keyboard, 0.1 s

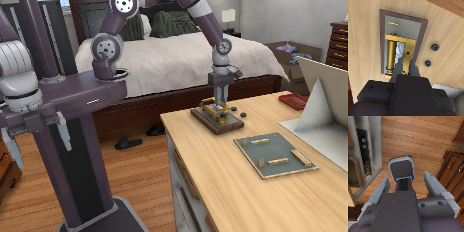R -333 320 486, 0 100 0, -82 0 -58, 94. L 162 417 935, 0 100 0, 92 0 39, 19. Base. Camera 505, -3 45 89, 100 7 0

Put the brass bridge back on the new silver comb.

L> f2 x11
